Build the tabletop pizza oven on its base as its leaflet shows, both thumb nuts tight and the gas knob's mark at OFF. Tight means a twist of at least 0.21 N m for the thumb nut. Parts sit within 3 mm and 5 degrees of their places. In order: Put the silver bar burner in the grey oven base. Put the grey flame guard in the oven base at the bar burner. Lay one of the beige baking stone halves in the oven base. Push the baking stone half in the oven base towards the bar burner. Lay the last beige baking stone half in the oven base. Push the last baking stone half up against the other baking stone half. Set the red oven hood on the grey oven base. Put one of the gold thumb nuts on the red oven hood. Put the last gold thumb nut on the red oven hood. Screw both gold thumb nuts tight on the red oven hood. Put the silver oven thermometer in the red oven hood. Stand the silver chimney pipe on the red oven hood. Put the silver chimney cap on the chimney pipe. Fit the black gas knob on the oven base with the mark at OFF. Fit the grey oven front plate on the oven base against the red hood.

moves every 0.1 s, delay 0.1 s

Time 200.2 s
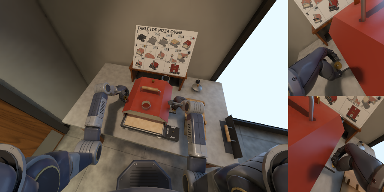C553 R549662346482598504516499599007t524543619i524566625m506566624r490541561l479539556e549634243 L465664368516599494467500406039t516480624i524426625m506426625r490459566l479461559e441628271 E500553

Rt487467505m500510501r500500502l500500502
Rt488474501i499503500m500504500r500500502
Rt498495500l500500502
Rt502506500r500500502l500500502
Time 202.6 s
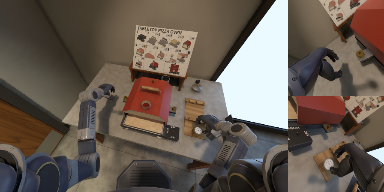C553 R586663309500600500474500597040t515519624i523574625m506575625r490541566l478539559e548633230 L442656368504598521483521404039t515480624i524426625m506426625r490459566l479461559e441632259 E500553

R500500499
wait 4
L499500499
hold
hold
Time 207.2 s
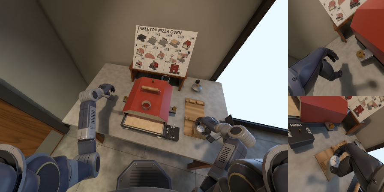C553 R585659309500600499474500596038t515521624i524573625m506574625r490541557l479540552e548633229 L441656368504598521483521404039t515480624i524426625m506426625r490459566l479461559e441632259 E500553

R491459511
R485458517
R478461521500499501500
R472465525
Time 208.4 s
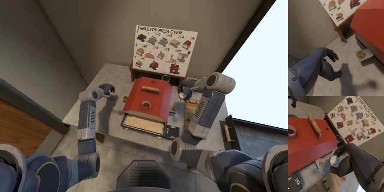C553 R548619347499600499473501596038t515521624i524573625m506574625r490542556l478541551e539626275 L441656368504598520483521404039t515480624i524426625m506426625r490459566l479461559e441632259 E500553

R466476533
R466478534
R466480535
R466484535
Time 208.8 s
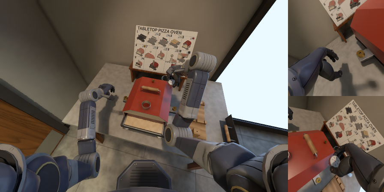C553 R535611361499600499473501596038t515521624i524573625m506574625r490542556l478541551e533616288 L441656368504598520483521404039t515480624i524426625m506426625r490459566l479461559e441632259 E500553

R466489535
R468497533
R470506530
R477512523
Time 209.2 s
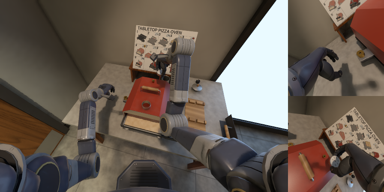C553 R519610377499600499473501596038t515521624i524573625m506574625r490542556l478541551e529608294 L442656368504598520483521404039t515480624i524426625m506426625r490459566l479461559e441632259 E500553

R484514515501499501500
R491510507e495499499
hold
hold
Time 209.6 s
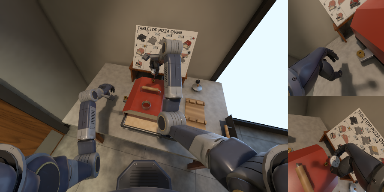C553 R515613381499600499472500596038t515521624i524573625m506574625r490542556l478541551e527607294 L442656368504598520483521404039t515480624i524426625m506426625r490459566l479461559e441632259 E500553

hold
hold
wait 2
R502500499
hold
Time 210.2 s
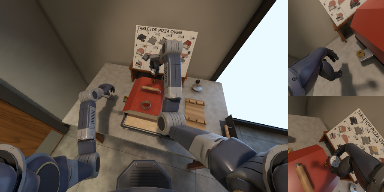C553 R516614381499600499472500596038t515521624i524573625m506574625r490542556l478541551e527608294 L442656368504598520483521404039t515480624i524426625m506426625r490459566l479461559e441632259 E500553

hold
hold
R500500498499501500500
R499502499497501501500
R498503499497501501500
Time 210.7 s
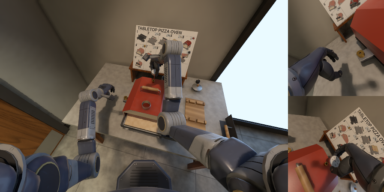C553 R515614381498600497473502596038t515521624i524573625m506574625r490542556l478541551e527607295 L441656368504598520483521404039t515480624i524426625m506426625r490459566l479461559e441632259 E500553

R500504499
R500504499
R501505499
R501505498t502530491m499486496r499501500l500501499
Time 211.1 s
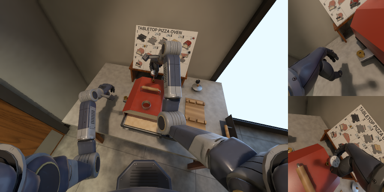C553 R515616381498600496473503596038t515521624i524573625m506574625r490542556l478541551e527608294 L442656368504598520483521404039t515480624i524426625m506426625r490459566l479461559e441632259 E500553

R501505498
R500505499
R500506499
R500506498
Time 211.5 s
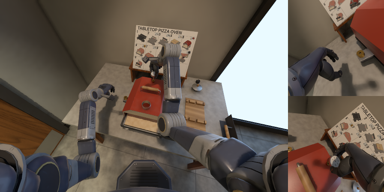C553 R515619381498600496473503596038t515521624i524573625m505574625r490543556l478542551e527609293 L442656368504598520483521404039t515480624i524426625m506426625r490459566l479461559e441632259 E500553

R500505498
R500505499
R500505499
R501505499
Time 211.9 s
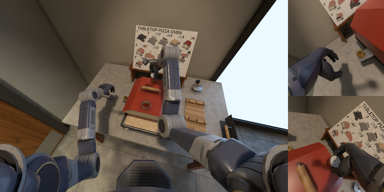C553 R515622381498600496473503596038t515521624i524573625m505574625r490543556l478542551e527610292 L441656368504598520483521404039t515480624i524426625m506426625r490459566l479461559e441632259 E500553

R501505498
R500505498
R500505499
R501505499
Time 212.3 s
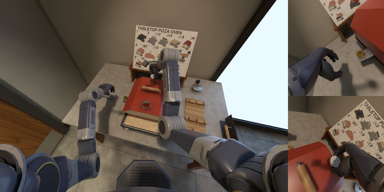C553 R515625380498600496473503596038t515521624i524573625m505574625r490543556l478542551e528611291 L442656368504598520483521404039t515480624i524426625m506426625r490459566l479461559e441632259 E500553

R501504498
R501504498
R501505499499500500500
R501506499
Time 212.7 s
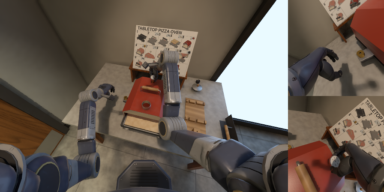C553 R515627380498600496473504596037t515521624i524573625m505574625r490543556l478542551e528612291 L442656368504598520483521404039t515480624i524426625m506426625r490459566l479461559e441632259 E500553

R501505498
R500505498
R500505499
R501505499
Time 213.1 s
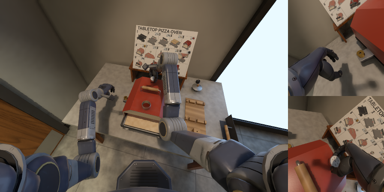C553 R515630381498600495473504596037t515521624i524573625m505574625r490543556l478542551e528613290 L442656368504598520483521404039t515480624i524426625m506426625r490459566l479461559e441632259 E500553

R501504498
R501504498
R501505499
hold
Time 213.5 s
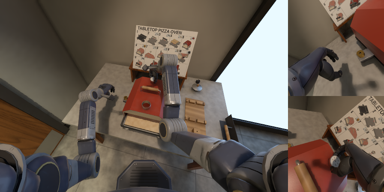C553 R515631381497600496473503596037t515521624i524573625m505574625r490543556l478542551e529613290 L442656368504598521483521404039t515480624i524426625m506426625r490459566l479461559e441632259 E500553

R501499499
hold
hold
hold
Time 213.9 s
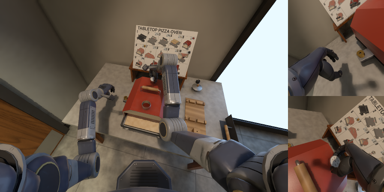C553 R515630381498600495473504596037t515521624i524573625m505574625r490543556l478542551e529613290 L442656368504598520483521404039t515480624i524426625m506426625r490459566l479461559e441632259 E500553

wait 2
Rt501515497i499492499m500492498
Rt500501500i500500501m500499500
Rt500499500i500501500m500501500
Rt500498500i500502500m500503500
Rt500497500i500503500m500504500
Rt500491500i500508500m500508500r500499502l500499501
